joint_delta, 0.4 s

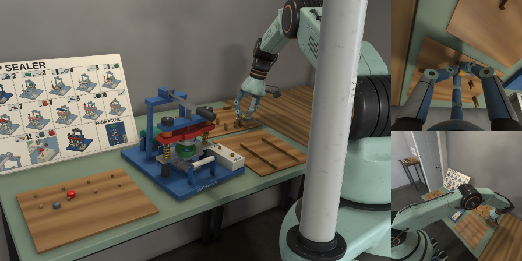R joints 30 62 54 16 64 -125, 560 -289 45, 1 21 -98, 5 98 21, 9, tips 0 -5 145, 14 8 147, -13 8 147. Torso joints 280. Base. Camera -325 650 571, 71 -57 -43, -60 -80 7

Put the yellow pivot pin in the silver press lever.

R500494498499509503491t500499500i495499498m505499498 B500500500
